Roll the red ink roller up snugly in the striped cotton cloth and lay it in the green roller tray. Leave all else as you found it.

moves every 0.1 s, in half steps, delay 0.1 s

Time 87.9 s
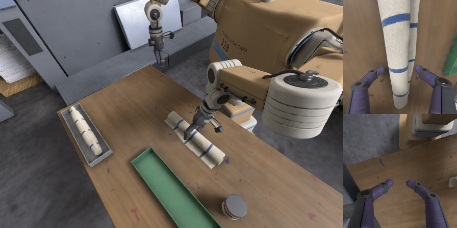C551 R482615429500600500540500408028t500477646i500522646e492528480 L519643338471596498427476436067t500542646i500458646e557554296

L492488492502500499500
L492486492503500497500
L490486491503500497500
L490486491503500497500i500501500
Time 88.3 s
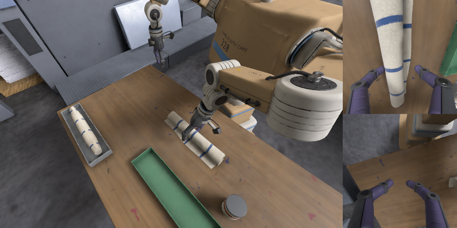C551 R483615429500600500540500408028t500477646i500522646e492528480 L516641337472596499426478436067t500542646i500458646e558553294

L491488489
L489488489502500499500
L487488488503500497500
L487488486503500497500
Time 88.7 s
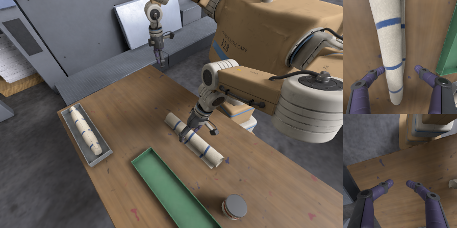C551 R483615429500600500540500408028t500477646i500522646e492528480 L514639334474597501426481435066t500542646i500459647e560552293

L487490486
L485490486502500499500
L485490486503500497500
L485490486503498497500
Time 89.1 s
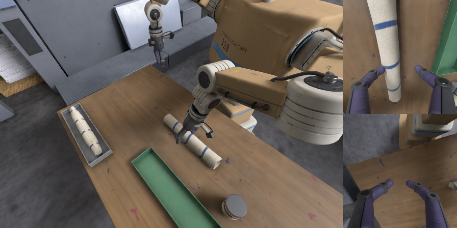C551 R483615429500600500540500408028t500477646i500522646e492528480 L510637331477597503426484435066t500542646i500459646e561552292

L483492485
L483494485502500499500
L485494486503500497500
L484496483
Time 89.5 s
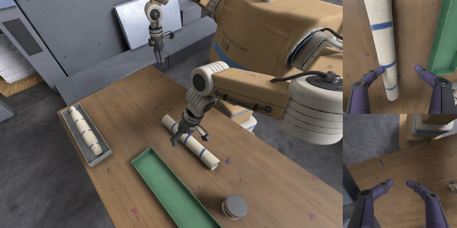C551 R483615429500600500540500408028t500477646i500522646e492528480 L507636328479598505425487434067t500542646i500458646e561551292

L482498483501500498500i500502500
L484500483501500498500
L484502483502500499500i500502501
L483502485502500499500
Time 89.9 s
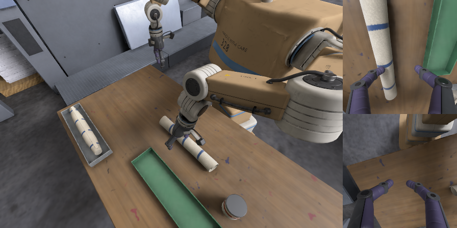C551 R483615429500600500540500408028t500477646i500522646e492528480 L502636324481598507425490434065t500542646i500459646e560552293

L483504485501500498500
L485504486501500498500
L485504486501500498500
L485506486502500499500i500498500
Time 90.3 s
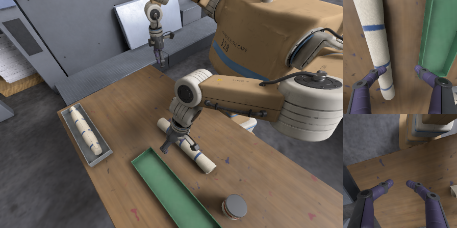C551 R482615429500600500540500408028t500477646i500522646e492528480 L499637321483598509425493434064t500542646i500461647e558553295

L485506486502500499500i500497500
L485506486502500499500
L489506489501500498500i500497500
L493502494
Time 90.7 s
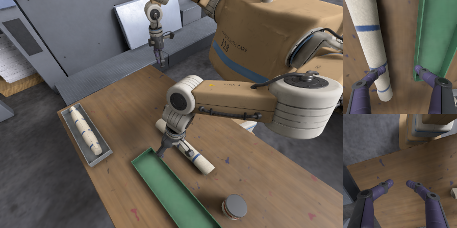C551 R483615429500600500540500408028t500477646i500522646e492528480 L495638318486598511425496434066t500541646i500459647e556554297

L500498500500500500500i500499500
L502496501i500501500
Li500501500
hold
L504494501
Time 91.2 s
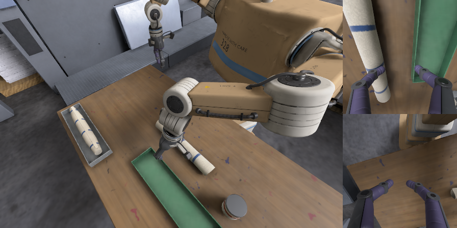C551 R483615429500600500540500408028t500477646i500522646e492528480 L494639317486598511425497434066t500541646i500459647e555554297

L508484502499500502500
L513474506498500501500
L516474509497500503500
L522480512497500503500
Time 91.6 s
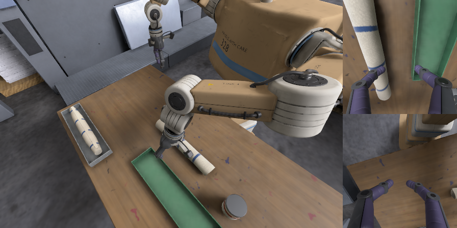C551 R483615429500600500540500408028t500477646i500522646e492528480 L495635318485598510425495434066t500541646i500459647e557552296

L528484518497500503500
L533486523497500503500e513486491
L534490526496500505500
L532496525496500505500
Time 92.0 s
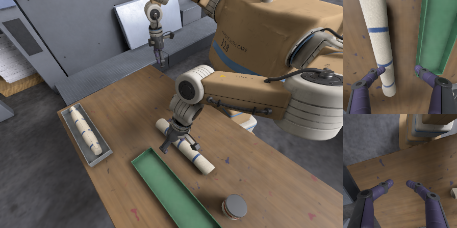C551 R483615429500600500540500408028t500477646i500522646e492528480 L501633322482598507425491434066t500541646i500459647e561549293

L533502523497500503500
L530504520498500501500
L526506519498500501500
L521506516
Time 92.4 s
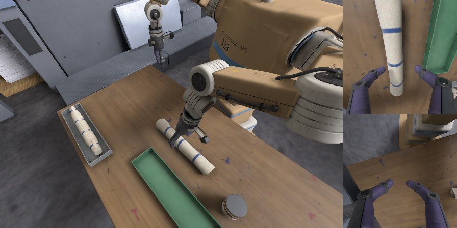C551 R483615429500600500540500408028t500477646i500522646e492528480 L507633326479598505426487435066t500541646i500459647e562550291

L512502509499500502500
hold
hold
L500506500
